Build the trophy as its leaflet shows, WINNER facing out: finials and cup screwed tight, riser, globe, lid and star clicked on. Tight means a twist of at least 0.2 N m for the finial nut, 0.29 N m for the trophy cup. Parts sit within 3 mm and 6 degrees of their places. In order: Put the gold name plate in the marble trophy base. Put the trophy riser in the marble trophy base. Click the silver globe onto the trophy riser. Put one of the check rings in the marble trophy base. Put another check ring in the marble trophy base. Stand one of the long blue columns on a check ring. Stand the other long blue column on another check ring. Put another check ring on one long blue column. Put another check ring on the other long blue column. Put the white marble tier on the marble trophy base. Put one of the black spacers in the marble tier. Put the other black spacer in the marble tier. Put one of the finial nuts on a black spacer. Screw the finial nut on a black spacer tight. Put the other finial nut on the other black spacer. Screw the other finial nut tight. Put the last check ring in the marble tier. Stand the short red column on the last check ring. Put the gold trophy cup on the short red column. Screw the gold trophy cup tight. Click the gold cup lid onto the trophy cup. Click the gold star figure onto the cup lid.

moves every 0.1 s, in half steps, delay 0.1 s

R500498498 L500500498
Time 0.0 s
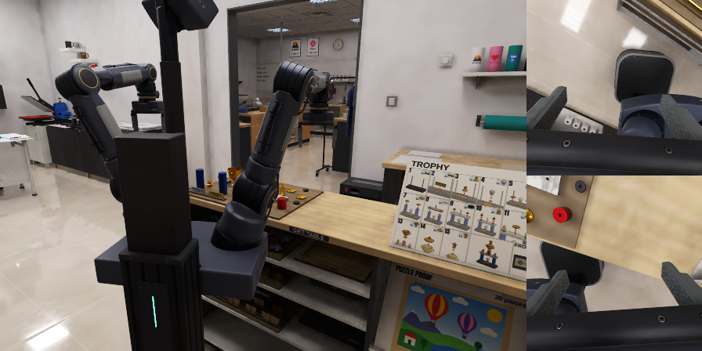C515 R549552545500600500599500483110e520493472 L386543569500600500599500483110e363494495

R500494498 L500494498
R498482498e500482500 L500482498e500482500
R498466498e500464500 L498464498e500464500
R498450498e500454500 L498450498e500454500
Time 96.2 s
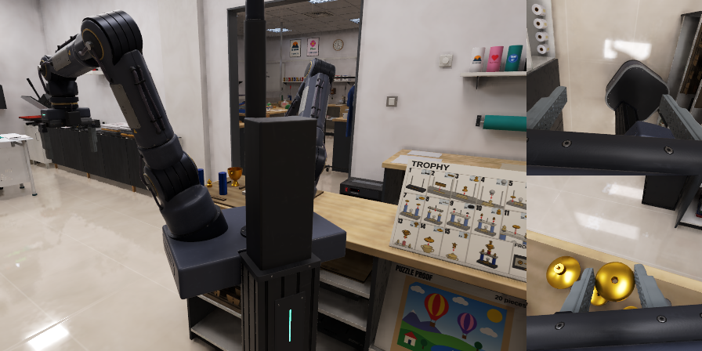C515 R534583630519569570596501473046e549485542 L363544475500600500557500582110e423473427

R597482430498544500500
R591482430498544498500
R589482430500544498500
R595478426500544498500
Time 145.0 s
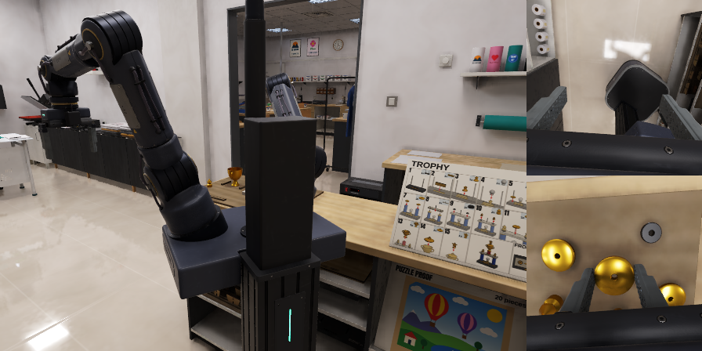C515 R534607620510599514583500445046e513497556 L363544476500600500557500582110e423473426

R575444449500506500500
R585446443500508500500
R586448441500508500500
R586448441500508500500
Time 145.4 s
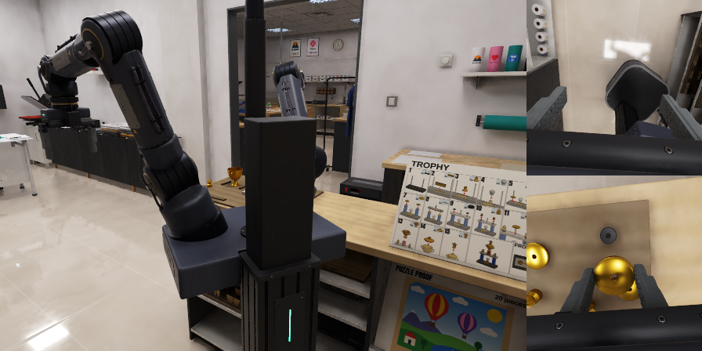C515 R548596611510598514581500442046e522487547 L363544475500600500557500582110e423473426

R586448441500508500500
R588450440498508500500
R586456440498506500500
R586458441500506498500
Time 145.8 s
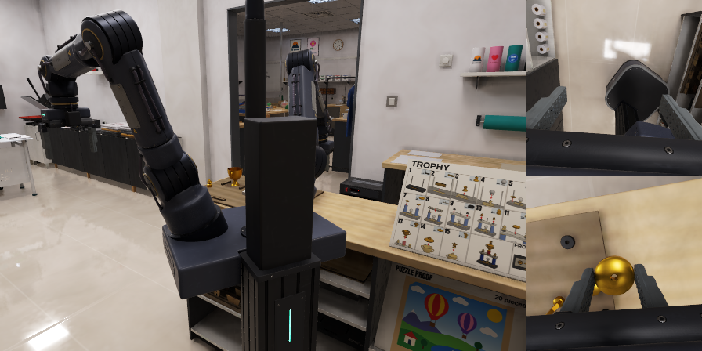C515 R566585599510599514578501437046e533479536 L363544475500600500557500582110e423473427

R588458440500508498500
R592456440500508500500
R596458440500508500500
R596464438500508500500
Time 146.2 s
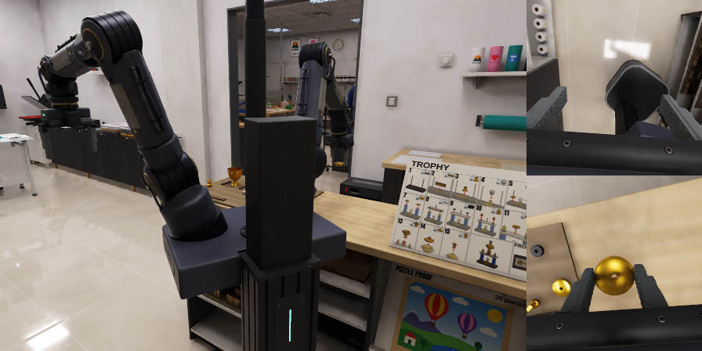C515 R584577587511598513575500434046e543474525 L363544475500600500557500582110e423473427

R596468434498506500500
R594470434498506500500
R595472432500508500500
R594476434500508498500
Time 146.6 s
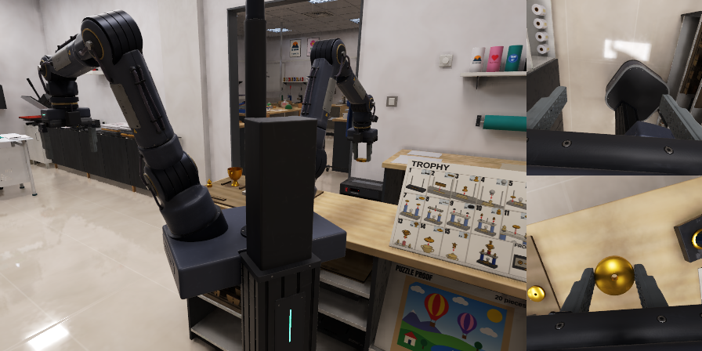C515 R606569573512599512571500430046e552473517 L363544475500600500557500582110e423473427

R592480436500508498500
R592482440500508500500
R594484438500508500500
R600488437500506500500
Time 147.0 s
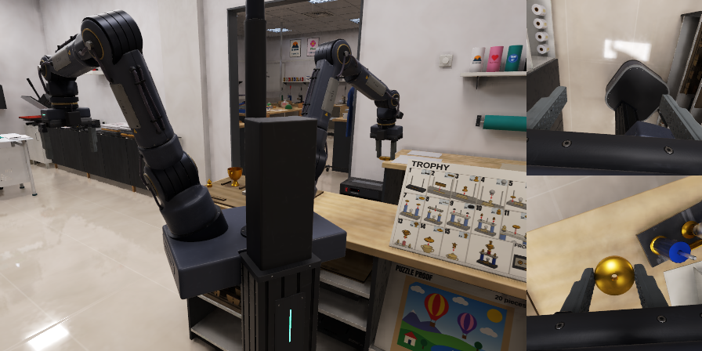C515 R623565561512599512567500426046e554475520 L363544475500600500557500582110e423473427

R602490435500506498500
R602494433500508498500
R599496431500508498500
R596502432500508500500
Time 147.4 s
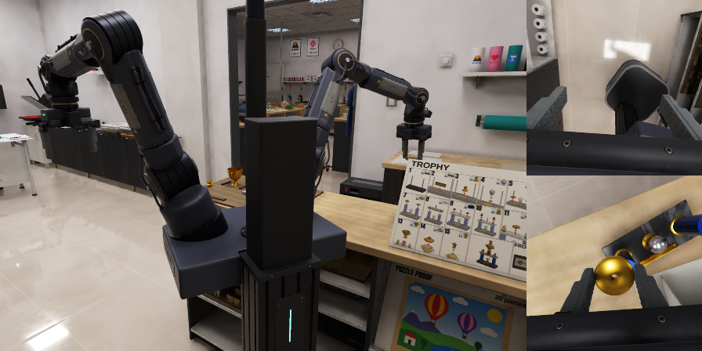C515 R644563548513599511564500423046e563482530 L363544475500600500557500582110e423473427

R595506432500508500500
R597508430500508500500
R593508430500506498500
R580512441500506498500e574562485
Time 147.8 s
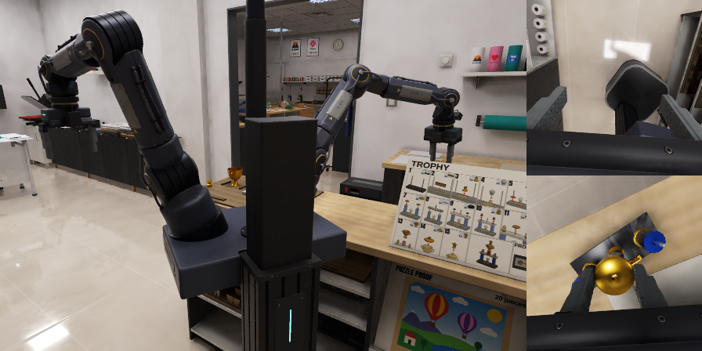C515 R664565535513599510560501420046e579494533 L363544475500600500557500582110e423473427

R560516459e556552485
R534524479
R513528491
R500518500
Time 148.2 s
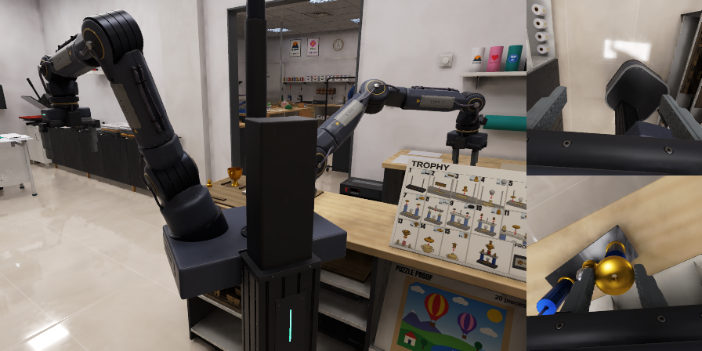C515 R677568526513599510557500418046e592505530 L363544475500600500557500582110e423473427

R498506500
hold
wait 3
R496498500
hold
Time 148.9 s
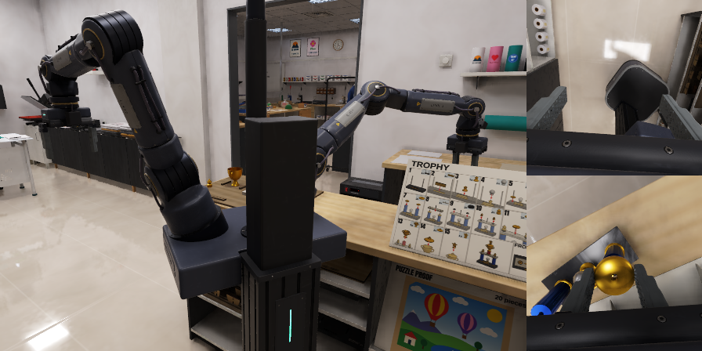C515 R678571526514599510557500418046e592506530 L363544475500600500557500582110e423473427

R496498498
hold
hold
R498500500
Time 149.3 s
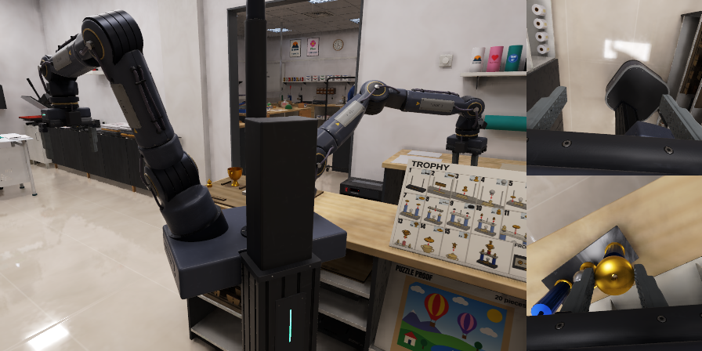C515 R677571526514599510557500418046e592506530 L363544475500600500557500582110e423473427

R498502500
R496504500
R498506502
R498508500
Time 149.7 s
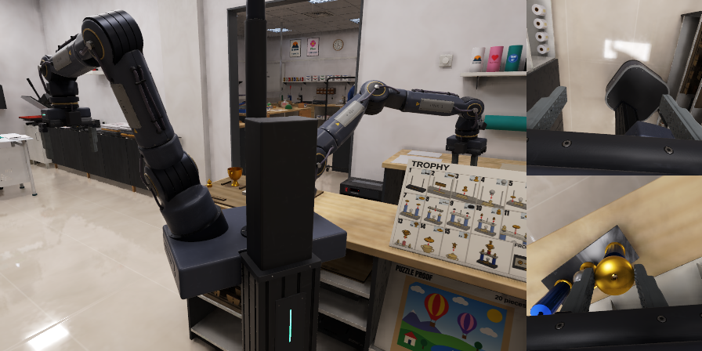C515 R677572526514599510557500418046e592506531 L363544475500600500557500582110e423473427

R500510500
hold
R498502498
hold
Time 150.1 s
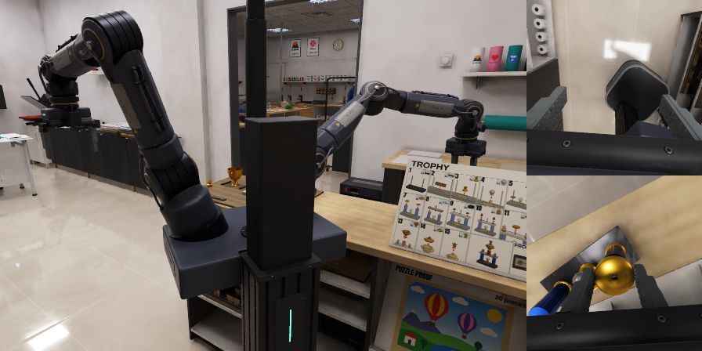C515 R677574526514599510557500418046e592506531 L363544475500600500557500582110e423473427

hold
R498516500
R498534500498500500500
R496542500
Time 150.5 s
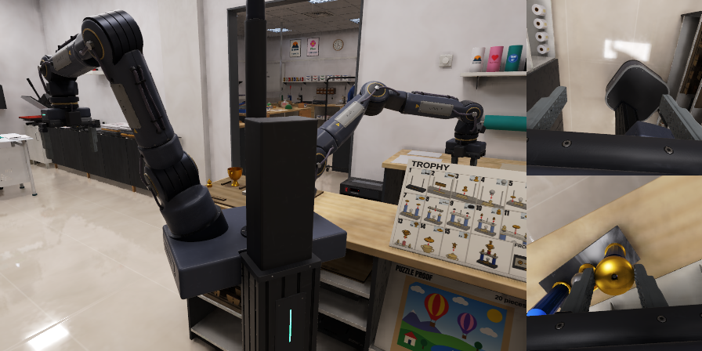C515 R677576526514598510557500418046e592507531 L363544475500600500557500582110e423473427

R496538500
R496530500
R496524500
hold
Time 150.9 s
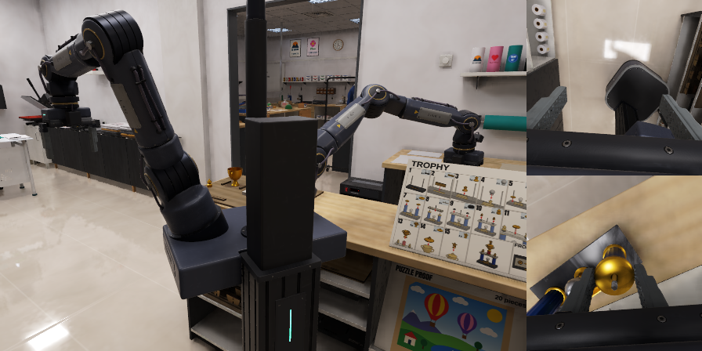C515 R677583526514599509557499418046e593509533 L363544475500600500557500582110e423473427

hold
hold
R496500500500500502515
R496500500500500502513
hold
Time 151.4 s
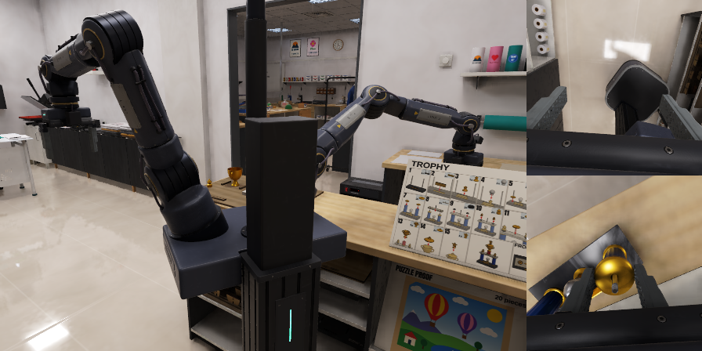C515 R677585526514599509558499418050e593510533 L363544475500600500557500582110e423473427

hold
R498492498
R498470500
R496444504
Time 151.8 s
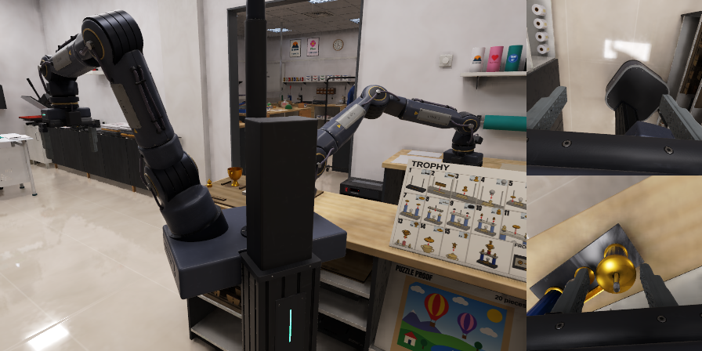C515 R676584527513599509558500418059e593510533 L363544475500600500557500582110e423473427

R480424520
R459422536500500502500e457458514
R435444556
R421474569498502504500
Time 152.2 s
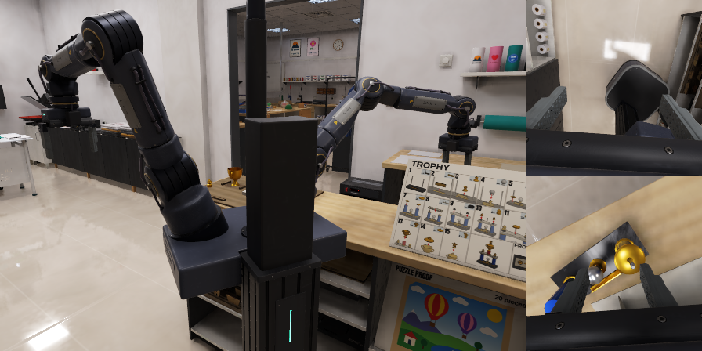C515 R669569534513599509557500418059e584500535 L363544475500600500557500582110e423473427

R417496575
R417508577498500504503
R413520570498500504500
R412528566498502504500e440474517
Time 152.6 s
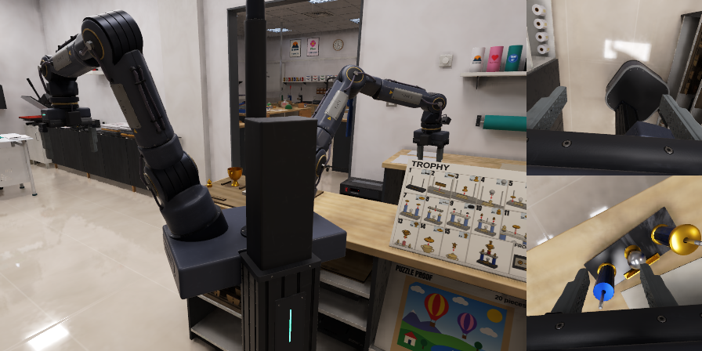C515 R654569548511599507557500418059e573493538 L363544475500600500557500582110e423473427

R410530564e442478515
R412530564498500504500
R410530560498500504500
R408532558
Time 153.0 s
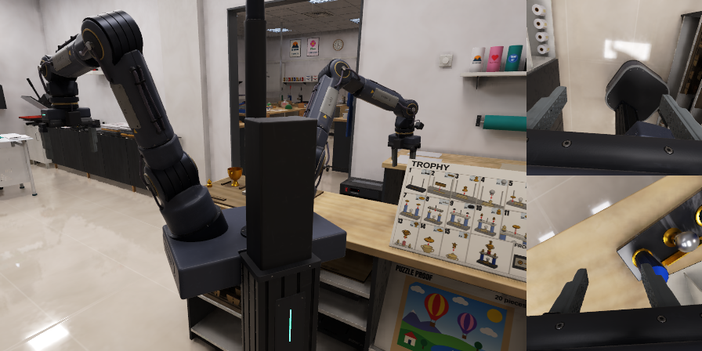C515 R635576561509599506556500417062e561488541 L363544475500600500557500582110e423473427

R407532556500502504500
R405532556
R403532551498502504500e450496518
R402532543498500504500e448498517
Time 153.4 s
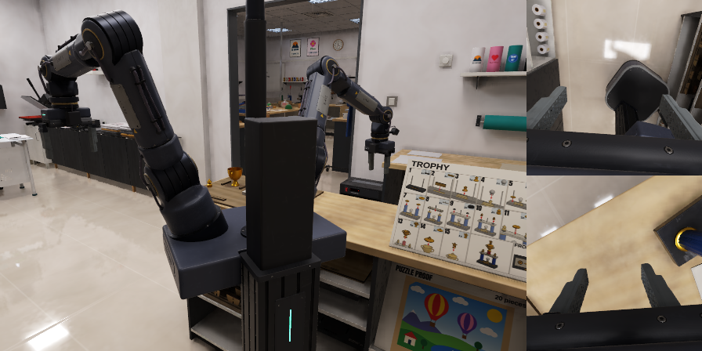C515 R616583573507600505555500417062e551485542 L363544475500600500557500582110e423473427

R396532541498500504500
R392532538
R396530537500502504500
R396530535
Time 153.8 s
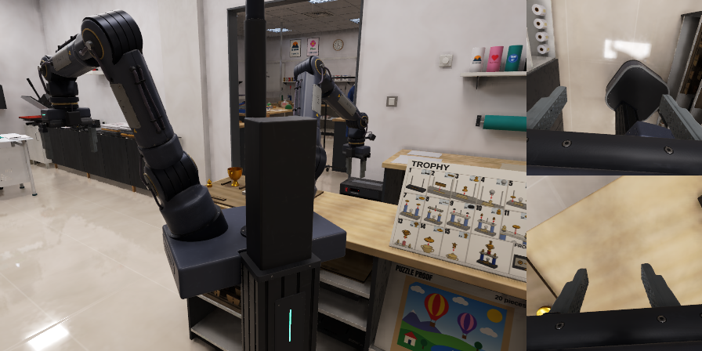C515 R594590582506600503555500416062e540485545 L363544475500600500557500582110e423473427

R401530533498500504500
R399532531498500504500
R397532527498502504500
R395532525500502504500e441516513
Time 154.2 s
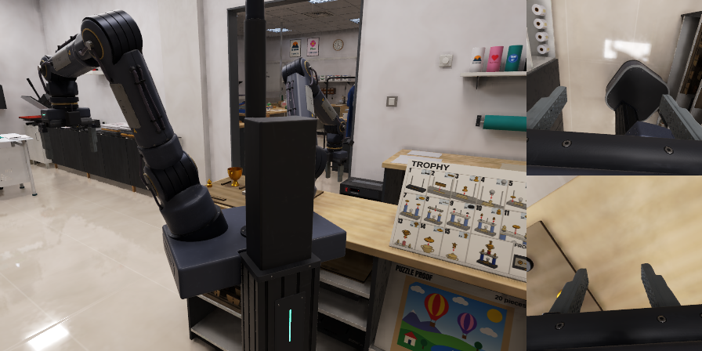C515 R573596589503600502554500416062e529486547 L363544476500600500557500582110e423473427

R397532525500500504500
R397536527500500504500
R405538526
R417540525500500502500
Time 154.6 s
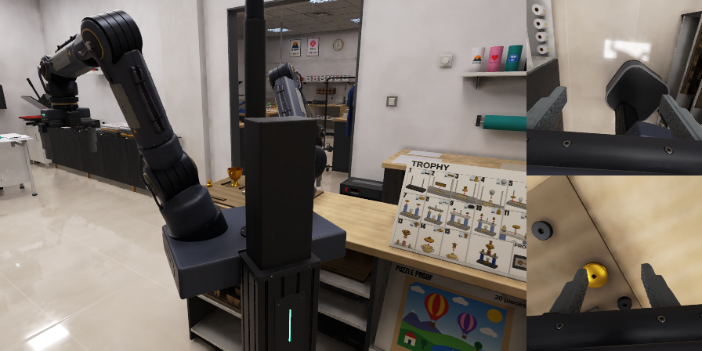C515 R552604594501600501554500416062e517490550 L363544476500600500557500582110e423473427

R446540515
R476534504500500502500
R496520498
hold
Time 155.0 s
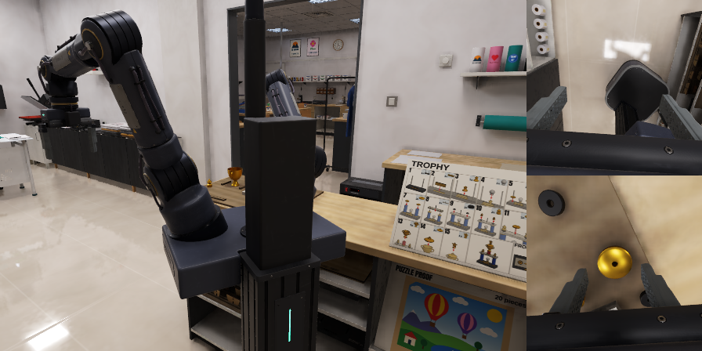C515 R542611597500600500554500416062e511495553 L362544475500600500557500582110e423473426

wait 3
R502500498
R504500498
hold
hold
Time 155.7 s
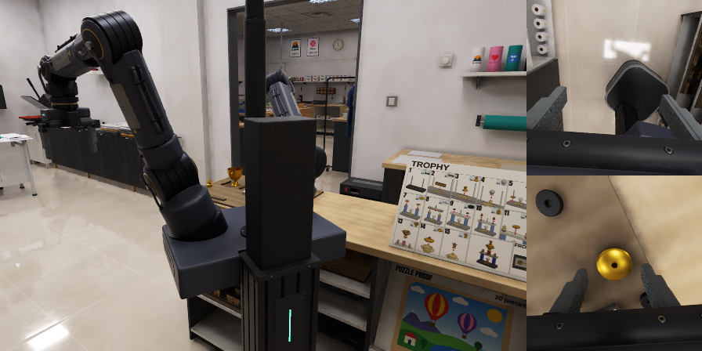C515 R542612597500600500554500416062e512495554 L363544475500600500557500582110e423473426

hold
R498516498
R496534498
R498538498
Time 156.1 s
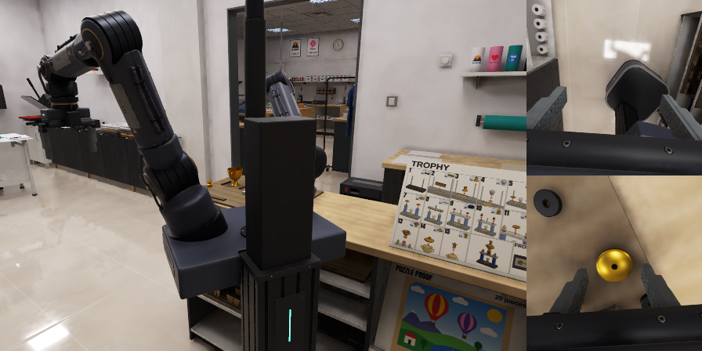C515 R542615597500600500554500416062e512497556 L363544475500600500557500582110e423473426

R498528498
R500514498
hold
hold
